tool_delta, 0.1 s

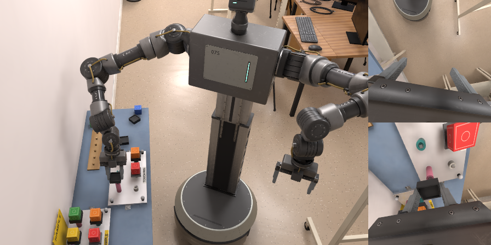R -286 1236 922, 2 96 -29, 100 0 8, 47. L 396 988 710, 0 100 0, 93 0 -38, 110. Base. Camera 1359, 1 70 72, 100 -2 0

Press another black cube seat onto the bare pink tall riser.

R502504509499500498490 L500500500 B500500500
